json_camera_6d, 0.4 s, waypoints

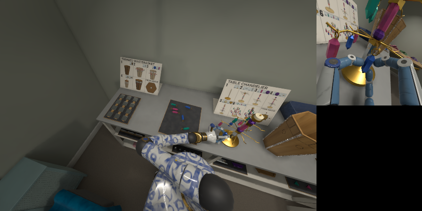R 467 202 731, 100 -6 6, 9 82 -57, 24, tips 0 -21 132, 17 9 132, -16 9 132. Base. Head 20 52. Camera 1607, 0 -62 -79
{"arm": {"position": [0.467, 0.202, 0.731], "rotation": [0.017, -0.570, -0.821, 0.086, 0.819, -0.567], "gripper": 0.024, "thumb": [0.000, -0.021, 0.132], "index": [0.017, 0.009, 0.132], "middle": [-0.016, 0.009, 0.132]}, "base": [0.000, 0.000, 0.000], "head": [0.348, 0.908]}

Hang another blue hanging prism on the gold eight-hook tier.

{"arm": {"position": [0.467, 0.203, 0.731], "rotation": [0.016, -0.570, -0.821, 0.078, 0.820, -0.568], "gripper": 0.023, "thumb": [0.000, -0.022, 0.132], "index": [0.017, 0.010, 0.132], "middle": [-0.016, 0.010, 0.132]}, "base": [0.000, 0.000, 0.000], "head": [0.347, 0.908]}
